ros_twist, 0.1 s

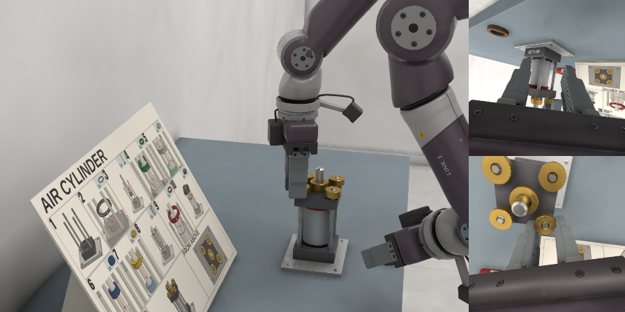R 512 26 139, -1 0 -100, -46 89 0, 25. L 350 90 80, 66 -48 -58, 59 81 0, 42. Base. Camera 173 1162 633, 34 -87 -35, -93 -37 1

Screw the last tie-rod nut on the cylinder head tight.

right_twist: {linear: {x: 0.001, y: -0.021, z: -0.001}, angular: {x: 0.01, y: -0.01, z: -1.86}}
right_gripper: {position: 0.000}
left_twist: {linear: {x: 0.000, y: 0.000, z: 0.000}, angular: {x: 0.00, y: 0.00, z: 0.00}}
left_gripper: {position: 0.042}
cmd_vel: {linear: {x: 0.000, y: 0.000}, angular: {z: 0.00}}
